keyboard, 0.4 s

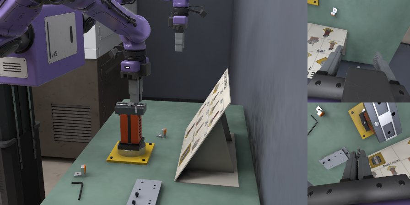R -56 358 1137, 0 100 -1, 45 0 89, 8. L 105 262 1516, -1 100 0, 16 0 99, 72. Base. Camera 593, 0 31 95, 100 0 0

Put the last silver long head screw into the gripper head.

R> a12 r25 w75 q14 x7
